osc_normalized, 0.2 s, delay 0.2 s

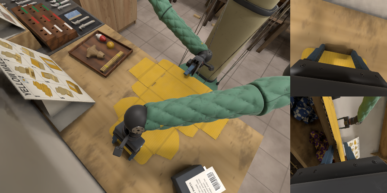R 522 67 2, 99 12 0, 0 0 100, 34. L 1010 153 15, 43 5 -90, 12 -99 0, 85. Base. Camera 1007 244 612, -33 -32 -89, -76 65 5

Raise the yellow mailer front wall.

[-0.001, 0.002, 0.001, 0.000, 0.000, 0.000, 1.00, -0.163, 0.156, 0.136, -0.154, 0.064, -0.020, 0.35, 0.000, 0.000, 0.000]
